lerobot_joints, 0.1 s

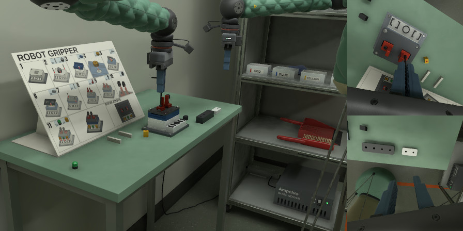R joints 83 37 -95 115 -100 84 36, 667 -54 991, 0 0 -100, 68 -73 0, 30. L joints 79 56 -96 118 77 -79 -79, 659 249 943, 0 0 -100, -61 79 0, 3. Torso joints 775. Base. Camera -242 906 1224, 74 -59 -32, -61 -79 4
{"right_j1.pos": 83.0, "right_j2.pos": 36.5, "right_j3.pos": -95.3, "right_j4.pos": 114.6, "right_j5.pos": -99.9, "right_j6.pos": 83.6, "right_j7.pos": 36.1, "right_grip.pos": 27, "left_j1.pos": 79.1, "left_j2.pos": 55.7, "left_j3.pos": -96.3, "left_j4.pos": 117.7, "left_j5.pos": 76.9, "left_j6.pos": -79.5, "left_j7.pos": -78.6, "left_grip.pos": 3, "t1.pos": 775.3, "forward.pos": 0.0, "left.pos": 0.0, "turn_left.pos": 0.0}

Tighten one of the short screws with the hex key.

{"right_j1.pos": 82.9, "right_j2.pos": 36.5, "right_j3.pos": -95.4, "right_j4.pos": 114.6, "right_j5.pos": -100.0, "right_j6.pos": 83.5, "right_j7.pos": 36.2, "right_grip.pos": 27, "left_j1.pos": 80.4, "left_j2.pos": 55.6, "left_j3.pos": -98.0, "left_j4.pos": 117.7, "left_j5.pos": 77.2, "left_j6.pos": -78.6, "left_j7.pos": -105.4, "left_grip.pos": 0, "t1.pos": 776.8, "forward.pos": 0.0, "left.pos": 0.0, "turn_left.pos": 0.0}
